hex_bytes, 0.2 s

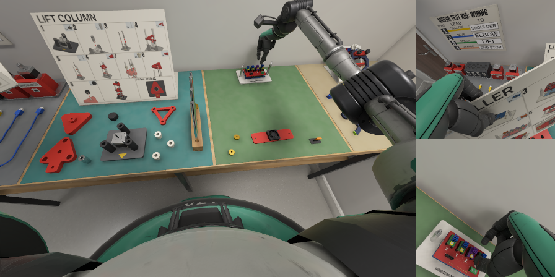R 242 373 627, 3 100 -5, -13 6 99, 12, tips 15 27 124, 16 63 125, 7 45 64, -10 43 56, -22 42 51. L -653 -10 171, 26 96 10, 67 -11 -73, 0, tips 15 -35 124, 20 -48 125, 4 -48 123, -12 -48 123, -28 -49 109. Base. Head -6 56. Camera 1313, 1 87 49, 100 -1 0

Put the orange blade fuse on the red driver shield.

7A06C26B37E57FC81BE2C7FF8157FF8008008008007E68468017FC8137FF7FC829800800800800800800FED800800800800800800800800800800800800800800800800800800800800
